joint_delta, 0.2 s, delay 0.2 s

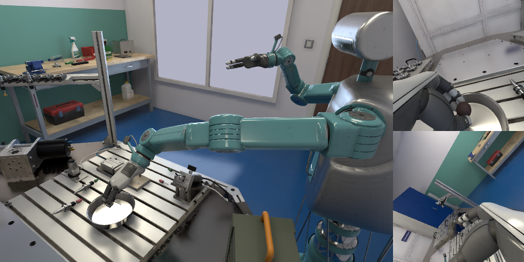R joints 67 38 -29 126 -122 60 -50, 504 -59 1269, 15 99 5, 94 -13 -32, 96, tips 15 -12 123, 21 106 124, 4 106 125. L joints 97 31 -125 43 -116 73 -39, 655 521 906, 37 24 -90, 30 -95 -12, 21, tips 15 -28 124, 21 -66 126, 4 -62 124. Torso joints 287. Camera 121 870 1432, 48 -76 -44, -84 -54 2

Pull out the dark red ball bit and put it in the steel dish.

L435459509406507459488485t502485496i500513496m500503499
